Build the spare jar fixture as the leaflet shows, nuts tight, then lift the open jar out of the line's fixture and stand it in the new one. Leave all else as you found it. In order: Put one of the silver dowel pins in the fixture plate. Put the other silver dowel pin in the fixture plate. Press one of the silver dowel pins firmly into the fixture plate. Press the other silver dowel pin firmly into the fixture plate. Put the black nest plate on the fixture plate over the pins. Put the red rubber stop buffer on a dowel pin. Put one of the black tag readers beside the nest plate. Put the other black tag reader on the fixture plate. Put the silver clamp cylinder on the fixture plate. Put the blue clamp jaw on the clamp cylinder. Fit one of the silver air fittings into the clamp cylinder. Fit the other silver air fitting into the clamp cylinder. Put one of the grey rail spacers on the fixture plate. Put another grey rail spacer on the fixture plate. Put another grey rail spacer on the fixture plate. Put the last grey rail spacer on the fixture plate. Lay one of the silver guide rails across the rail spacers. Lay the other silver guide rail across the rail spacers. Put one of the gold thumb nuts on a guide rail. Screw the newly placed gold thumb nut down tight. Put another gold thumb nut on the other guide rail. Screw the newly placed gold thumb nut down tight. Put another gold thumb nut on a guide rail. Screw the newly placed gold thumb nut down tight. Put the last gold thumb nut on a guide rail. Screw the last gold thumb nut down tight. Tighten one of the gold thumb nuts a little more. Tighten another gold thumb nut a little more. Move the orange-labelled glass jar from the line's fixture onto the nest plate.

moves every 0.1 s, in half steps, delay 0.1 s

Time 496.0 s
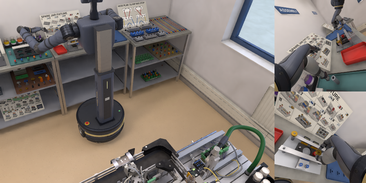C541 R367779778501600500459500591011t515529624i515565625m507545563r490543556l478542551e443723803 L287775760533586538444550434096t515512623i521394624m504394625r487393622l472396602e310760675

R433500443
R433500443
R439502445
R454510458
R471520472
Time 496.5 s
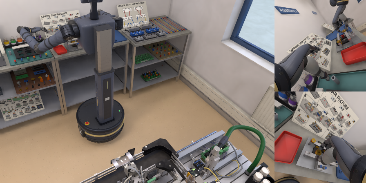C541 R350780763501600500459500591011t515529624i515565625m507545563r490543556l478542551e423724791 L287775760533586538444550434096t515512623i521394624m504394625r487393622l472396602e310760675

R486526486
R495524496
R502514501
hold
hold
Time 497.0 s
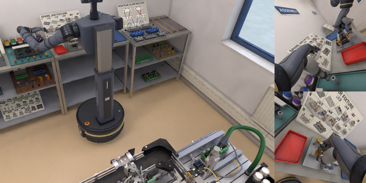C541 R348784761500600500459500591011t515529624i515565625m507545563r490543556l478542551e421726789 L287775760533586538444550434096t515512623i521394624m504394625r487393622l472396602e310760675

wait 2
R500500500
R498500499e500516497
R497500497
hold
R499500502
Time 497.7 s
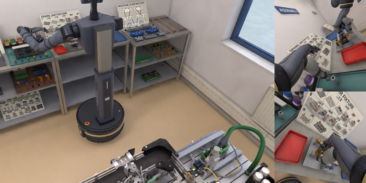C541 R348785761500600500459500591011t515529624i515565625m507545563r490543556l478542551e421729789 L287775760533586538444550434096t515512623i521394624m504394625r487393622l472396602e310761675

Re504516498
R502502501
R502504501
R500504503
R500504500
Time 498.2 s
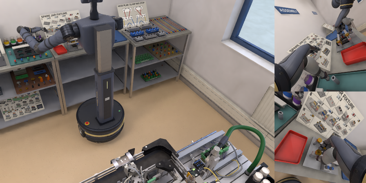C541 R348785761500600500459500591011t515529624i515565625m507545563r490543556l478542551e422731789 L287775760533586538444550434096t515512623i521394624m504394625r487393622l472396602e310760675

R500504500
R500506500
R500508500
R500508500
R500506500
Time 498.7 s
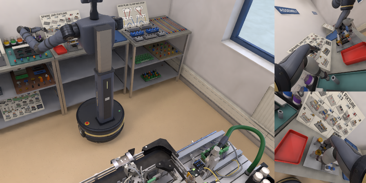C541 R348787761500600500459500591011t515529624i515565625m507545563r490543556l478542551e422732789 L287775760533586538444550434096t515512623i521394624m504394625r487393622l472396602e310760675

R500506500
R501506498
R501506498
R501506498
R500508500
